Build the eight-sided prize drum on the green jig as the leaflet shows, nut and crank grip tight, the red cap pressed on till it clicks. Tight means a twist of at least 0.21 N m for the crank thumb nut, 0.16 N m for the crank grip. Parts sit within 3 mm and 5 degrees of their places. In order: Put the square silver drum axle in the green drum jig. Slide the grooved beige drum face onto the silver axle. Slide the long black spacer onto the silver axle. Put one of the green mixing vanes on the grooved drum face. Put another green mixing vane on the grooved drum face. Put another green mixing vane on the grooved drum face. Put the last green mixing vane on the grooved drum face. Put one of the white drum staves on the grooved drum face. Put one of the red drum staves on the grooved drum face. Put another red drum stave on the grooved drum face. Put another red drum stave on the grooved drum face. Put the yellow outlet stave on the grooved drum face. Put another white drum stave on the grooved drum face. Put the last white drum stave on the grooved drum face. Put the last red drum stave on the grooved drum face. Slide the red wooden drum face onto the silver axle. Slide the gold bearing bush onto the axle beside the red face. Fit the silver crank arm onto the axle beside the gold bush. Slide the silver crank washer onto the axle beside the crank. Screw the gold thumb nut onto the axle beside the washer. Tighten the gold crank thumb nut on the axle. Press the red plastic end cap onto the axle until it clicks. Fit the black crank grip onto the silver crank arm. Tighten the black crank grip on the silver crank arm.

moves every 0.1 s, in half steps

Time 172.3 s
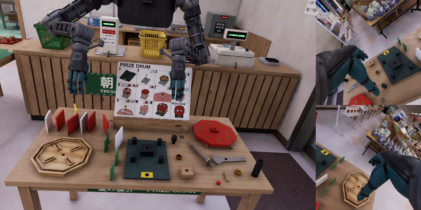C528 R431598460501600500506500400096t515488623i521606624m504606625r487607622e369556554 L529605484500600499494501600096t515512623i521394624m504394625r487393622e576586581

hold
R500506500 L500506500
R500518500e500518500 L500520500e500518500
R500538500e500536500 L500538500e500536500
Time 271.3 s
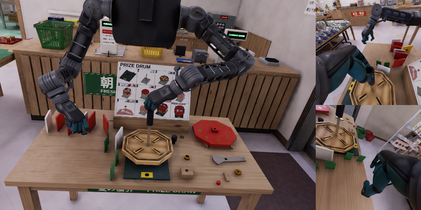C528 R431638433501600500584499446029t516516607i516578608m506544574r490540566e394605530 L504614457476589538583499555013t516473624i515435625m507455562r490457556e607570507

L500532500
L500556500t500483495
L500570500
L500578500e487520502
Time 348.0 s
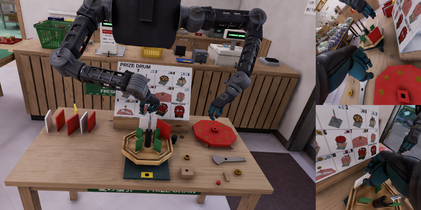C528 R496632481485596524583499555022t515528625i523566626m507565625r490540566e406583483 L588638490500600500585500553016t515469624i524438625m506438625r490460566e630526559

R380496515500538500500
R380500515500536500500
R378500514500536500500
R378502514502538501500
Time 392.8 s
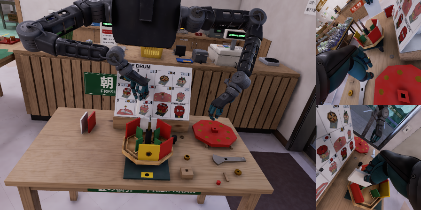C528 R492616484503600501600497497003t515536625i525553626m507556625r490543556e376559484 L588638490500600500585500553016t515469624i524438625m506438625r490460566e630526559

R615492477498506499500e609526437
R614498476501506498500
R614500472501506498500
R612508468499506497500
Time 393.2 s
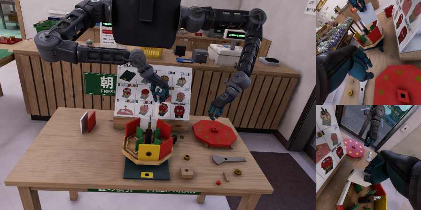C528 R515615479503600501600497493003t515536625i525553626m507556625r490543556e399564473 L588638490500600500585500553016t515469624i524438625m506438625r490460566e630526559

R609516464498506499500
R601528458498504499500
R592540450499504497500e592512494
R567560445
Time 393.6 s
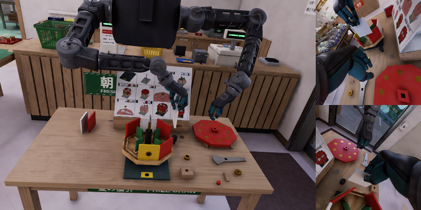C528 R537620471504600501599497490003t515536625i525553626m507556625r490543556e420568470 L588638490500600500585500553016t515469624i524438625m506438625r490460566e630526559

R537574445
R495582453
R467580465
R458562477
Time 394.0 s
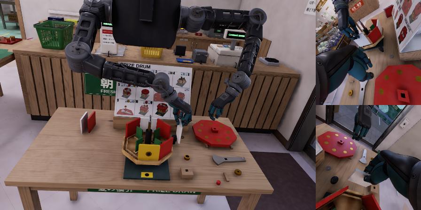C528 R539635461504600501599496490003t515536625i525553626m507556625r490543556e424572472 L588638490500600500585500553016t515469624i524438625m506438625r490460566e630526559

R465540489
R480518498
hold
hold
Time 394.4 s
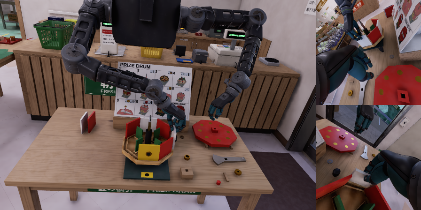C528 R534641460505600501599496489003t515536625i525553626m507556625r490543556e421574474 L588638490500600500585500553016t515469624i524438625m506438625r490460566e630526559

hold
R496504500499498502500
R489508498501496503500
R487512499502496501500
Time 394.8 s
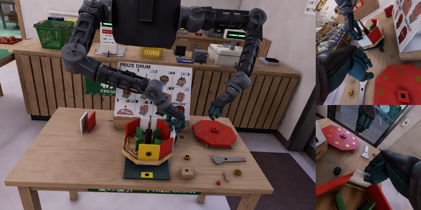C528 R533642460503600501600497491003t515536625i525553626m507556625r490543556e421574474 L588638490500600500585500553016t515469624i524438625m506438625r490460566e630526559

R487510499502496501500
hold
hold
hold
R500500500
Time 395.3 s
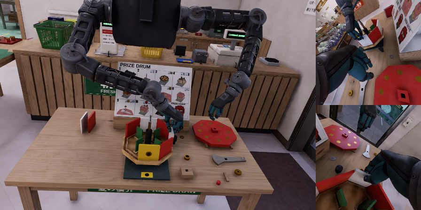C528 R532643460503600501600497493003t515536625i525553626m507556625r490543556e420574474 L588638490500600500585500553016t515469624i524438625m506438625r490460566e630526559

R500504500t506517494i497489496m499493497
R500508500
R500510500
R500512500
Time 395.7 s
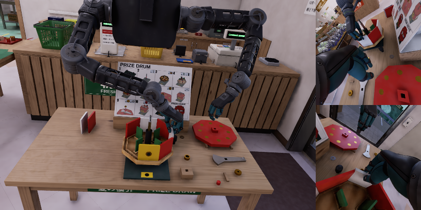C528 R532644460503600501600497493003t516537625i525553627m507556625r490543556e420574474 L588638490500600500585500553016t515469624i524438625m506438625r490460566e630526559

R498514499
R497516498
R500508500
hold
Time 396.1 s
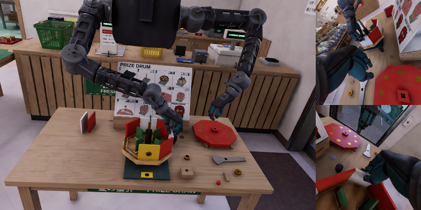C528 R532646460503600501600497493003t516537625i525553627m507556625r490543556e420575474 L588638490500600500585500553016t515469624i524438625m506438625r490460566e630526559

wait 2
Rt502509498i498494498m500496499
Rt501500500i500499500m500499500
Rt500498500i500502500m500502500
Rt500496500i501507501m500504500
Rt500491499i500513499m500511499r500499502
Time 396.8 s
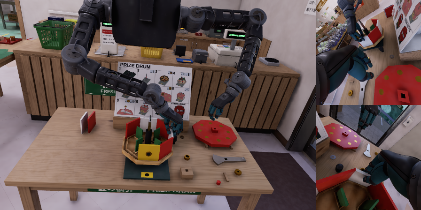C528 R532646460503600501600497493008t516533625i525554627m507558626r490543556e420575474 L588638490500600500585500553016t515469624i524438625m506438625r490460566e630526559

Rt500491499i499514498m500508500r500498506
Rt499496500i499511499r500497507
Rt499500500i499503499r500498506
R500492500t500504500i499497500m500498500r500499504
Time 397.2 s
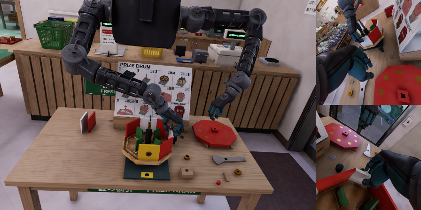C528 R532646460503600501600497493026t515526625i524568626m507566626r490540562e420575475 L588638490500600500585500553016t515469624i524438625m506438625r490460566e630526559

R500476500t500504500r500500503
R494458506500498500500i500497500e487478487
R484444516500496500500e473472487
R465444533500484500500e456468488
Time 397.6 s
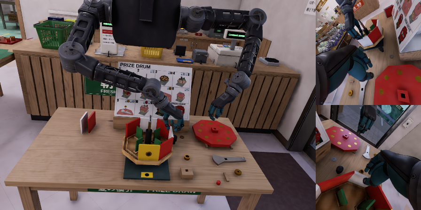C528 R531640461503600501600497493019t515530625i524564626m507564625r490540566e417572473 L588638490500600500585500553016t515469624i524438625m506438625r490460566e630526559

R443458545502468501500
R431474550502452501500
R430486547502442501500
R433492542500436500500
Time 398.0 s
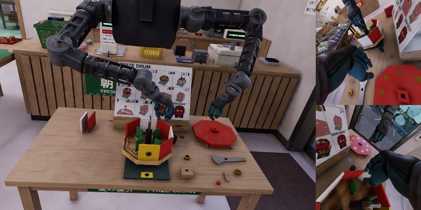C528 R518632470502600502597497523018t515530625i524563626m507564625r490540566e406566472 L588638490500600500585500553016t515469624i524438625m506438625r490460566e630526559

R436496539500434500500
R433496535502434501500
R433498535502434501500
R431498534502436501500
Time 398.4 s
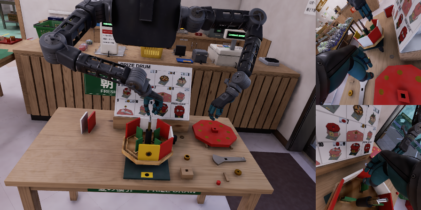C528 R506631477502600502581498559018t515530625i524563626m507564625r490540566e401565473 L588638490500600500585500553016t515469624i524438625m506438625r490460566e630526559

R430500533500436500500
R429500530499436502500e487486499
R429500530501434503500e490484497
R430502528501434503500e493484496
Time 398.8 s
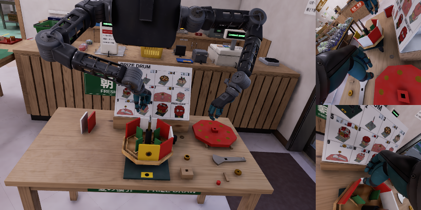C528 R490631484500600501543499591018t515530625i524563626m507564625r490540566e397563473 L588638490500600500585500553016t515469624i524438625m506438625r490460566e630525559

R428504527502436501500e489488498
R426502526500436500500e489486498
R428502525500436500500e489486498
R428502525500434500500
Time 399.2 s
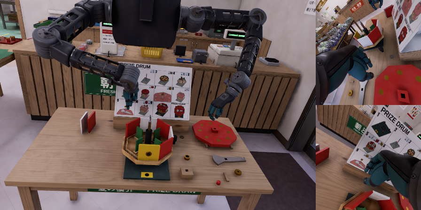C528 R475631489500600501499499600018t515530625i524563626m507564625r490540566e394560473 L588638490500600500585500553016t515469624i524438625m506438625r490460566e630526559

R426504524499436502500
R427506522499436502500
R426506519501436503500
R426506519502436501500
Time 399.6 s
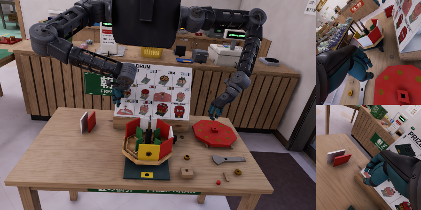C528 R462632493500600500461500592018t515530625i524563626m507564625r490540566e391557474 L588638490500600500585500553016t515469624i524438625m506438625r490460566e630526559

R426506519500436500500e480478502
R425508516500436500500
R426508515499436502500
R425510514499438502500
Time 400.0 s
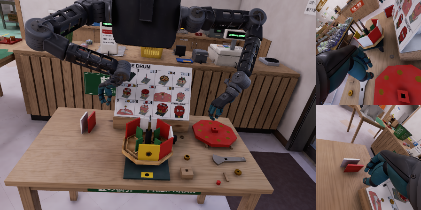C528 R445634497500600500421500561018t515530625i524563626m507564625r490540566e386553475 L588638490500600500585500553016t515469624i524438625m506438625r490460566e630526559

R426512512500438500500
R422516510500438500500
R417522507500440500500
R416534504500452500500
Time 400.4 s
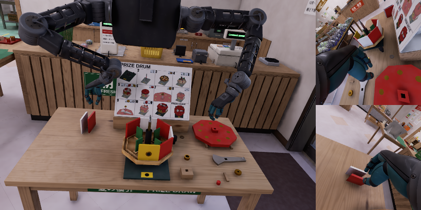C528 R429637499501600500402501521018t515530625i524563626m507564625r490540566e378549479 L588638490500600500585500553016t515469624i524438625m506438625r490460566e630526559

R421552500500470500500
R442558496499486502500
R469552498
R489534498
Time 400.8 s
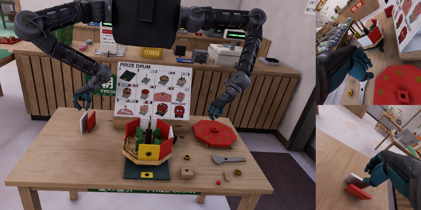C528 R417648498500600500400500507018t515530625i524563626m507564625r490540566e373549483 L588638490500600500585500553016t515469624i524438625m506438625r490460566e630526559

R498516499
hold
hold
hold
R500510500
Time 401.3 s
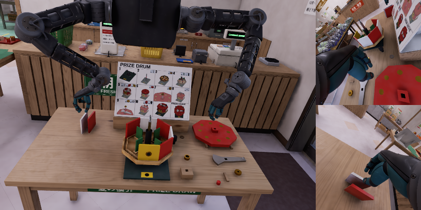C528 R417650498500600500400500508018t515530625i524563626m507564625r490540566e373550483 L588638490500600500585500553016t515469624i524438625m506438625r490460566e630526559

R500522500
R500534500
R500536500
R500534500
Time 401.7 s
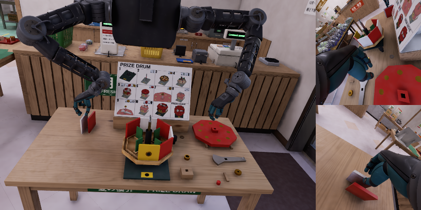C528 R417656498500600500400500508018t515530625i524563626m507564625r490540566e375553482 L588638490500600500585500553016t515469624i524438625m506438625r490460566e630526559

R500526500
R500516500
hold
hold
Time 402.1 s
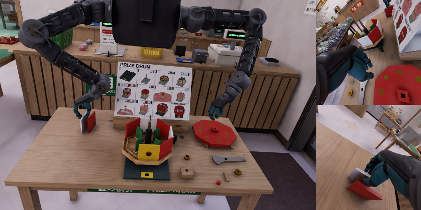C528 R417660498500600500400500508018t515530625i524563626m507564625r490540566e377555482 L588638490500600500585500553016t515469624i524438625m506438625r490460566e630526559

Rt500505500i500494500m500494500
hold
Rt500505500i500494500m499494500
Rt500505500i500494500m499494500
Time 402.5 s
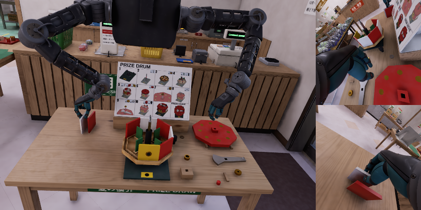C528 R417659498500600500400500508007t515535625i524557626m506557626r490540566e377555482 L588638490500600500585500553016t515469624i524438625m506438625r490460566e630526559

Rt500505500i500494500m500494500
Rt500501499i500497499m500499499
R500500500t500508497i499497498m500498498
Rt501514495i498495497m499496497r500500497
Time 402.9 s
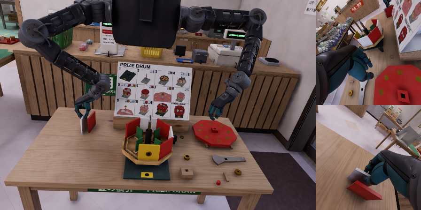C528 R417659498500600500400500508005t515536624i524555626m506556625r490540566e377555482 L588638490500600500585500553016t515469624i524438625m506438625r490460566e630526559

Rt502517494i498493497m499493496
Rt502515495r500500497
Rm500493497r500500497
hold
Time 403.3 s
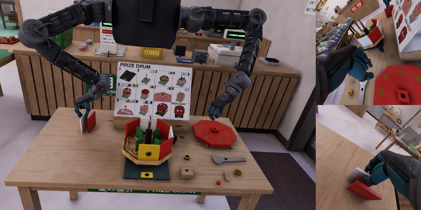C528 R417659498500600500400500508003t515537624i524555625m506556625r490540561e377555482 L588638490500600500585500553016t515469624i524438625m506438625r490460566e630526559

Rr500500497
hold
R500492500r500501497
R500478500
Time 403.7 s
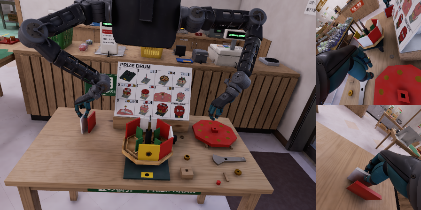C528 R417658498500600500400500508003t515537624i524555625m506556625r490541558e376555482 L588638490500600500585500553016t515469624i524438625m506438625r490460566e630526559

R499454497
R501426491r500501498
R504406481500504500500e474440505
R510402471500512500500
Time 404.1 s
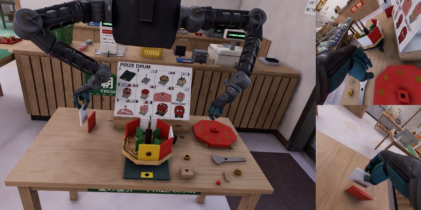C528 R417643496501600499400501509003t515537624i524555625m506556625r490542556e372547483 L588638490500600500585500553016t515469624i524438625m506438625r490460566e630526559

R517416463500526500500r499501500
R520438466502544501500
R525458469502556501500
R529472471502560501500
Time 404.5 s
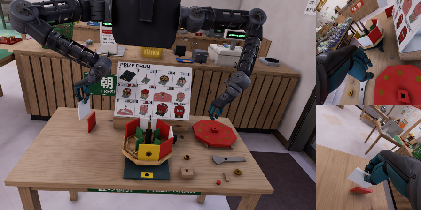C528 R422631489500600500408500540003t515537624i524555625m506556625r489543556e369540484 L588638490500600500585500553016t515469624i524438625m506438625r490460566e630526559

R532480473500560500500
R536484475500562500500
R538488476500562500500
R539490477502562501500e511500490
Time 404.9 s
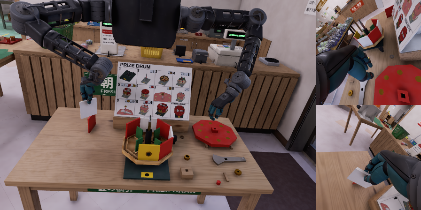C528 R428628485500600500430500571003t515537624i524555625m506556625r489543556e371541483 L588638490500600500585500553016t515469624i524438625m506438625r490460566e630526559

R539494477500560500500
R541496478500560500500
R542500480501562498500
R542502480501562498500
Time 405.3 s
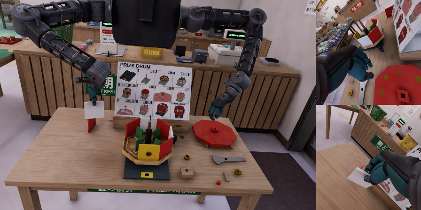C528 R437627480500600501466499594003t515537624i524555625m506556625r489543556e373542482 L588638490500600500585500553016t515469624i524438625m506438625r490460566e630526559

R542502480500562500500
R542504480500560500500e499506502
R542506480500560500500e499504502
R542506480501560498500
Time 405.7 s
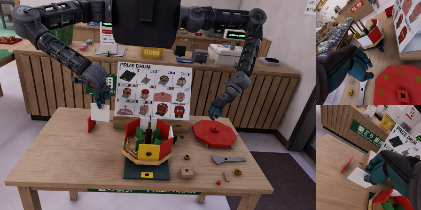C528 R446628476500600502514498599003t515537624i524555625m506556625r489543556e373544482 L588638490500600500585500553016t515469624i524438625m506438625r490460566e630526559

R542506480501562498500
R542508480499562497500
R540510479498562499500
R540510479498560499500e489502510
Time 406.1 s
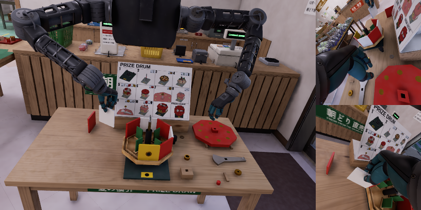C528 R455630472501600501555498584003t515537624i524555625m506556625r489543556e371547484 L588638490500600500585500553016t515469624i524438625m506438625r490460566e630526559

R538510478500560500500
R539510477501560498500
R538512476499562497500
R536514475499562497500t503515495
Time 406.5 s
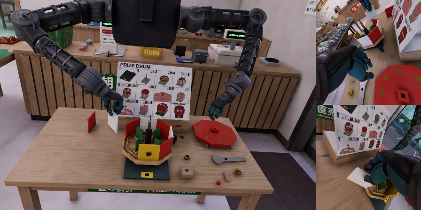C528 R463632467502600501585497553003t515537624i524555625m506556625r489543556e370548486 L588638490500600500585500553016t515469624i524438625m506438625r490460566e630526559

R534514474498562499500e495500504
R532516473498560499500e501496498
R534520469498556499500e511498490
R539526465499550497500e523506481
